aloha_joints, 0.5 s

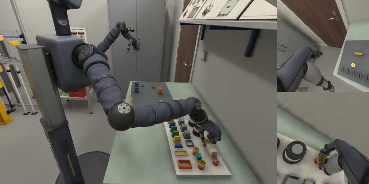R joints -41 61 40 89 42 -57 46, 338 -718 54, 0 0 -100, 55 -84 0, 17, tips 11 30 124, 24 62 126, 6 62 125, -10 43 56, -22 42 51. L joints 71 10 -38 91 30 -111 41, 616 70 339, 0 0 -100, -100 0 0, 96, tips 15 12 123, 21 -106 124, 4 -106 125, -13 -107 122, -28 -104 102. Torso joints 789. Base. Camera -259 -824 572, 65 61 -45, 69 -73 0
[1.247, 0.181, -0.671, 1.580, 0.525, -1.938, 0.717, 1.00, 0.015, 0.012, 0.123, 0.021, -0.106, 0.124, 0.004, -0.106, 0.125, -0.013, -0.107, 0.122, -0.028, -0.104, 0.102, -0.710, 1.057, 0.689, 1.550, 0.738, -0.990, 0.806, 0.18, 0.011, 0.030, 0.124, 0.024, 0.062, 0.126, 0.006, 0.062, 0.125, -0.010, 0.043, 0.056, -0.022, 0.042, 0.051, 0.789, 0.000, 0.000, 0.000]

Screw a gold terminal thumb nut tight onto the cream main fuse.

[1.247, 0.181, -0.671, 1.581, 0.525, -1.938, 0.717, 1.00, 0.015, 0.012, 0.123, 0.021, -0.106, 0.124, 0.004, -0.106, 0.125, -0.013, -0.107, 0.122, -0.028, -0.104, 0.102, -0.640, 1.063, 0.631, 1.565, 0.626, -1.111, 1.021, 0.02, 0.023, 0.064, 0.109, 0.021, 0.044, 0.118, 0.005, 0.046, 0.117, -0.010, 0.042, 0.056, -0.021, 0.041, 0.052, 0.790, 0.000, 0.000, 0.001]
